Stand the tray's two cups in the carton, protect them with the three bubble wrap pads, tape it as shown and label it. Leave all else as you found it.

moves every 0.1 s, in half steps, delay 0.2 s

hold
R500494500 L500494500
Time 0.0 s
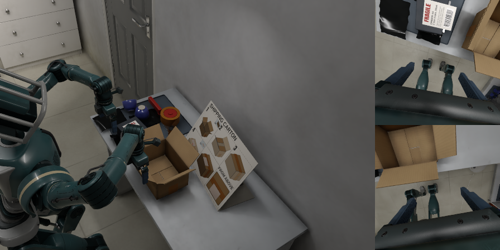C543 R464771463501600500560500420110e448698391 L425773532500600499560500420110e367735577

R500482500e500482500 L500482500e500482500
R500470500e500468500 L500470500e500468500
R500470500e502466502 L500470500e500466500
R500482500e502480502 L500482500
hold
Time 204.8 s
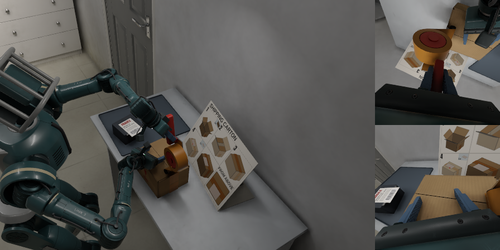C543 R481797513549547573583500444080e451768397 L497749492553584516444520581022e430721545

R496504499496500503460
R491498495494500503460
R488496490493500505460
R485496484491498505460
R480498477489496508460
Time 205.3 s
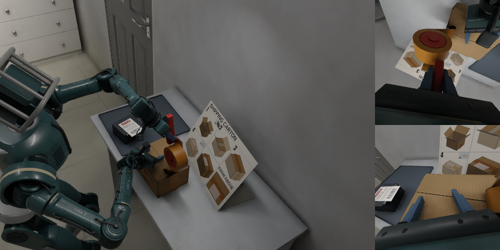C543 R480796512548550572583500444060e451767397 L497749492553584516444520581022e430721545

R477500471485496508460
R475502471485496510460
R475500471485496510467
R478500475487494508500
R485504482491496505500
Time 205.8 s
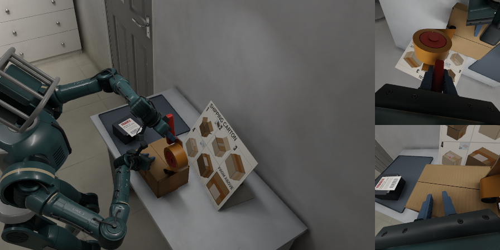C543 R473796505541562567585500447015e451760392 L497749492553584516444520581022e430721545

R490512489495498505500
R495518497
R498516498498500500500
hold
hold
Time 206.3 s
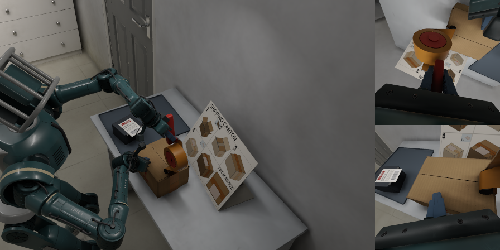C543 R471797502539565565586500449000e451758391 L497749492553583516444520581022e430721545

hold
L492504513498500500500
L482504527496500499500
L475506538493500497500
L475506538491500497500
L476508540491498495500
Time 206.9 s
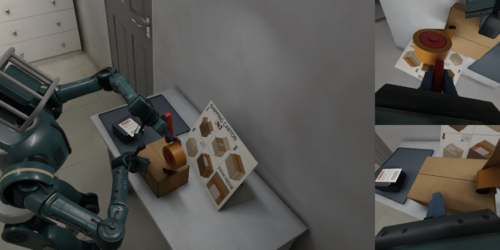C543 R471797502539565565586500449000e451759391 L494749495554583514445522580022e429722552

L476510540491498495500
L476512542491500495500
L476512542491500495500
L474512542491500495500
L474512542491500497500
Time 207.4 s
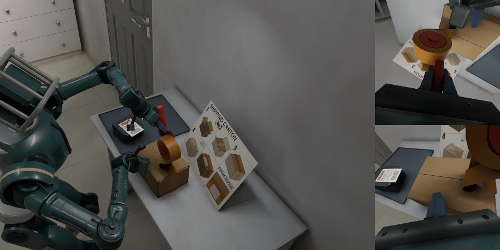C543 R471797502539565565586500449000e451759391 L487750505560580506447535577022e423726569

L474512542491500497500
L476512542491500495500
L476514542491500495500
L474514542491500495500
L474516540491500495500e455516547
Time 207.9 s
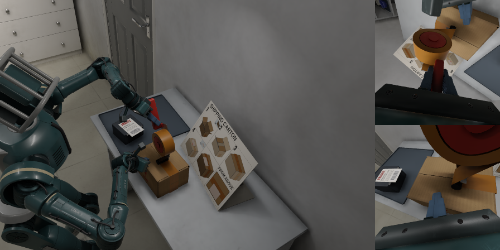C543 R471797502539565565586500449000e451759391 L480752516566575497450547573022e414732584

L473518538491500495500
L476520540491500495500
L476520542491498495500
L476522542491498495500
L476522540491500495500
